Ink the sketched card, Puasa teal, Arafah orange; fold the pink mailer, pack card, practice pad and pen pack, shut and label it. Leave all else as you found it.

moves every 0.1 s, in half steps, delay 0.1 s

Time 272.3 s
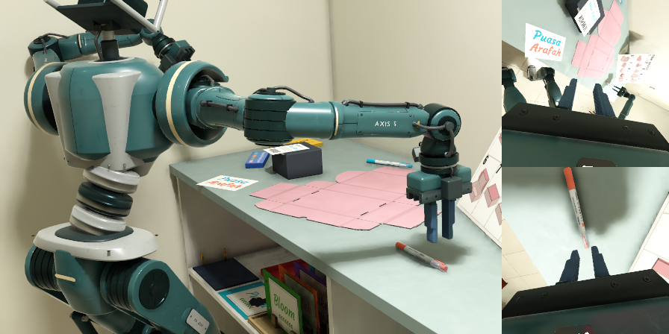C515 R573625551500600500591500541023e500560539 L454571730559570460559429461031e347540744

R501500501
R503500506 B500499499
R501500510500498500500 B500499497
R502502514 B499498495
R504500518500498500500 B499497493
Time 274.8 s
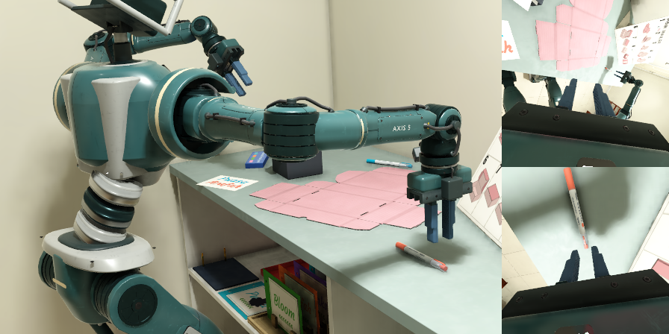C515 R573625551500600500591500541023e508562514 L489571700546570446546429447031e391540742

R511500570500490500500 B497491476
R512500568500490500500 B497491477
R512500568500490500500 B497491477
R511500567500492500500 B497491477
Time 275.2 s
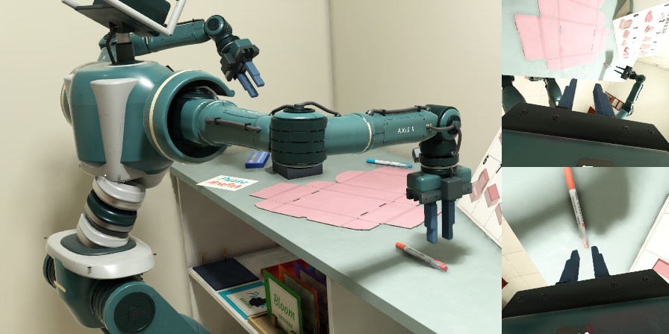C515 R573625552500600500591500541023e511564510 L496571690542570442542429443031e402540739

R511500564500492500500 B497491478
R511500561500492500500 B497491479
R510500560500492500500e532498528 B497491479
R510500557501492499500e530496526 B497492480
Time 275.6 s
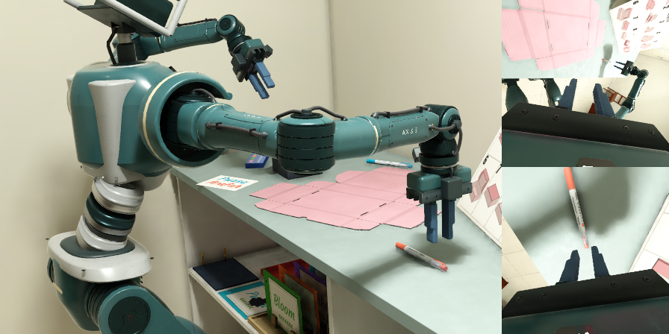C515 R573625551499600499591501541023e513564506 L503571681538570440538429441031e412540737

R510500554501492499500e530498526 B497493481
R509500550500492500500 B498493483
R509498550500494500500 B498493484
R509500544501494501500 B498494485
